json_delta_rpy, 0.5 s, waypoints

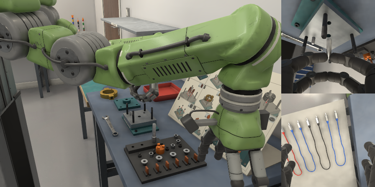R 482 -476 170, 0 0 -100, 0 100 0, 126, tips 18 -74 147, 18 74 147, -18 74 147, -18 -74 147. L 396 52 103, -41 -50 -76, 77 -63 0, 2, tips 18 9 130, 18 -8 131, -18 -6 130, -18 5 130. Base. Camera 283 -794 481, 13 92 -38, 99 -14 -1

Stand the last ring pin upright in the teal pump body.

{"right": {"position": {"x": -0.3, "y": -0.3, "z": 0.0}, "index": {"index_x": 0.0, "index_y": -0.1, "index_z": 0.0}, "middle": {"middle_x": 0.0, "middle_y": -0.1, "middle_z": 0.0}, "ring": {"ring_x": 0.0, "ring_y": 0.1, "ring_z": 0.0}}, "left": {"position": {"x": 2.0, "y": 1.0, "z": -22.9}, "rotation": {"roll": -6.8, "pitch": 5.5, "yaw": 2.9}, "grip": 0.00, "thumb": {"thumb_x": 0.0, "thumb_y": -4.9, "thumb_z": -3.3}, "index": {"index_x": 0.0, "index_y": 8.9, "index_z": -5.2}, "middle": {"middle_x": 0.0, "middle_y": 7.9, "middle_z": -4.9}, "ring": {"ring_x": 0.0, "ring_y": -8.0, "ring_z": -4.9}}}
